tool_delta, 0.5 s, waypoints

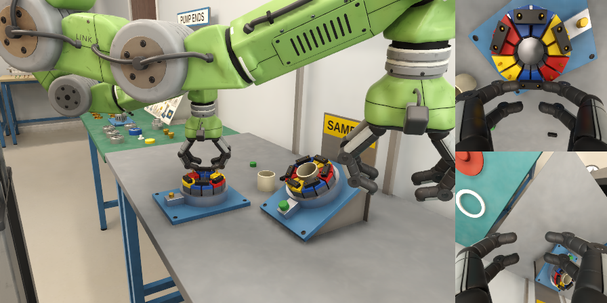R 211 182 398, 5 99 13, -93 1 36, 40, tips 18 -28 131, 18 28 131, -18 27 130, -18 -27 130. L -60 318 842, 1 99 10, -100 0 5, 30, tips 19 22 130, 18 -24 130, -18 -20 129, -18 20 129. Base. Camera 1263, 0 31 95, 100 1 0

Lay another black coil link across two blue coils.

R500500500500500500499t500500500i500500500m500500500r500500500 L501500503500500500485t500497499i500504499m500500500r500500500 B500500500
